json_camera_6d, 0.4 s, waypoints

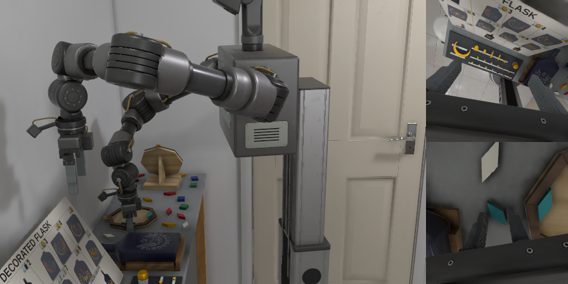R -292 310 1706, 3 95 30, -26 -28 92, 32. L -326 91 1165, 3 96 29, -10 -29 95, 110. Base. Camera 814, -3 -96 -29
{"right": {"position": [-0.292, 0.310, 1.706], "rotation": [-0.965, 0.104, -0.239, -0.259, -0.281, 0.924], "gripper": 0.032}, "left": {"position": [-0.326, 0.091, 1.165], "rotation": [-0.994, 0.058, -0.092, -0.104, -0.289, 0.951], "gripper": 0.110}, "base": [0.000, 0.000, 0.000]}

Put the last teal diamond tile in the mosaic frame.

{"right": {"position": [-0.292, 0.313, 1.708], "rotation": [-0.965, 0.103, -0.240, -0.259, -0.281, 0.924], "gripper": 0.032}, "left": {"position": [-0.326, 0.090, 1.165], "rotation": [-0.994, 0.058, -0.091, -0.104, -0.290, 0.951], "gripper": 0.110}, "base": [0.000, 0.000, -0.001]}
